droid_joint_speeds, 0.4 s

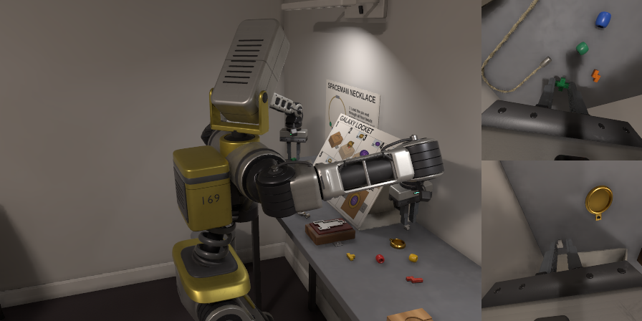R joints 102 20 -116 79 -76 63 148, 533 -75 43, 11 10 -99, -99 7 -10, 18. L joints -61 132 9 51 -34 65 -154, 474 567 52, 0 0 -100, -78 62 0, 26. Torso joints 380. Base. Camera -283 -956 636, 30 89 -33, 94 -33 -4

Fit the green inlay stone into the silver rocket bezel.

[0.00, 0.00, 0.00, 0.00, 0.00, 0.00, 0.00, 0.84, 0.03, -0.01, -0.01, 0.01, -0.01, 0.01, 0.00, 0.85, 0.000, 0.000, 0.000, 0.000]
